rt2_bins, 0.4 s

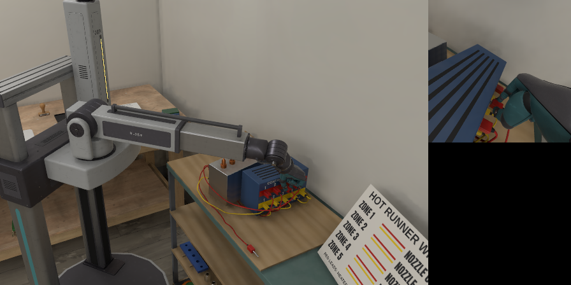R 757 214 973, -14 5 -99, 61 79 -5, 0, tips 14 40 121, 15 64 122, 7 32 70, -8 29 64, -17 31 56. Base. Camera 1029 -1101 1884, -35 80 -48, 91 41 1

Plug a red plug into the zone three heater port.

0 124 129 128 128 128 128 255 129 131 124 128 130 130 128 128 128 128 128 128 128 128 128 128 128 128
